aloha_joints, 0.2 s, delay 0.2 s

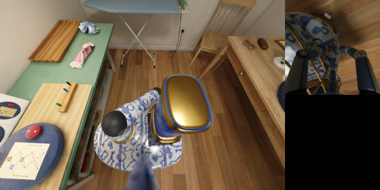R joints 139 109 25 107 -145 44 152, 41 -219 316, 0 -1 -100, -84 -55 1, 40, tips 0 -28 147, 24 14 147, -24 14 147. Torso joints 400. Base. Head -92 63. Camera -62 88 1404, -1 -45 -89, -100 3 0
[2.428, 1.900, 0.444, 1.874, -2.525, 0.771, 2.654, 0.28, 0.000, -0.028, 0.147, 0.024, 0.014, 0.147, -0.024, 0.014, 0.147, 0.400, 0.000, 0.000, 0.000, -1.601, 1.099]

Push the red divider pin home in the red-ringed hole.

[2.433, 1.904, 0.437, 1.869, -2.534, 0.767, 2.654, 0.28, 0.000, -0.028, 0.147, 0.024, 0.014, 0.147, -0.024, 0.014, 0.147, 0.400, 0.000, 0.000, 0.000, -1.600, 1.099]
